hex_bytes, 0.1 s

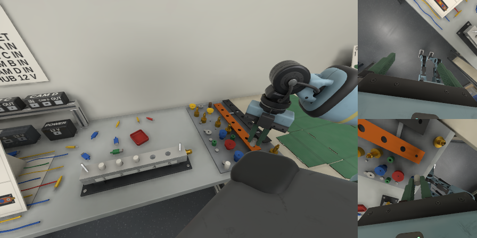R 250 345 305, -7 99 -9, 81 0 -59, 16. L -399 151 -60, 0 100 0, 77 0 64, 110. Base. Head -40 40. Camera 442, 0 64 77, 100 0 0

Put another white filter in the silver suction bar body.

78E73A7867FB7FC7C9EB5800800800800800800000800800800800800
